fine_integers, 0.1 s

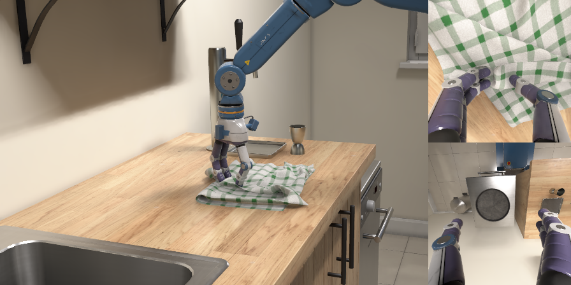R 532 -234 1334, 0 0 -100, 0 100 0, 126, tips 0 -75 146, 12 74 147, -12 74 147. L 595 481 932, 2 -1 -100, -89 46 -3, 32, tips 0 25 145, 12 -24 146, -12 -23 146. Camera 76 1709 1340, 40 -88 -23, -91 -41 -4
53208,-23389,133389,41,-31393,-3,12610,0,-7488,14559,1151,7363,14674,-1151,7363,14674,59505,48065,93229,-16319,26706,-367,3164,0,2518,14539,1152,-2376,14640,-1152,-2337,14644

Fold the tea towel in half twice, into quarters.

53246,-23367,133383,40,-31390,0,12610,0,-7487,14560,1151,7360,14675,-1152,7360,14675,59529,48071,93088,-16314,26590,-508,2233,0,2017,14539,1152,-1875,14640,-1152,-1926,14715
